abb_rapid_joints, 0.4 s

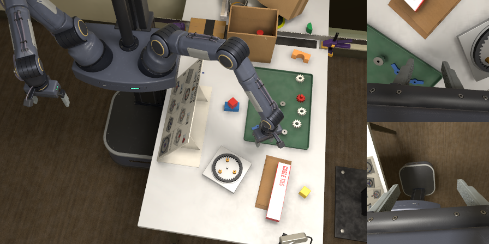R joints -14 11 5 95 -20 81 23, 409 -176 439, 0 0 -100, 0 -100 0, 110. L joints 53 46 -9 75 -5 42 -27, 328 639 94, 1 -1 -100, 48 -87 1, 52. Torso joints 585. Base. Camera 1100 454 1792, -44 -9 -90, -13 99 -4
T_ROB_R: MoveAbsJ [-13.8,11.3,5.2,95.3,-20.2,80.8,23.5], vmax, fine, tool0;
T_ROB_R: g_MoveTo 110.0;
T_ROB_L: MoveAbsJ [53.4,46.1,-9.3,74.6,-4.6,42.5,-27.0], vmax, fine, tool0;
T_ROB_L: g_MoveTo 52.3;
Set_torso [584.6];
Set_base [0.0,0.0,0.0];

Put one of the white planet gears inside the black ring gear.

T_ROB_L: MoveAbsJ [64.5,48.9,-7.5,64.2,-1.4,48.4,-34.3], vmax, fine, tool0;
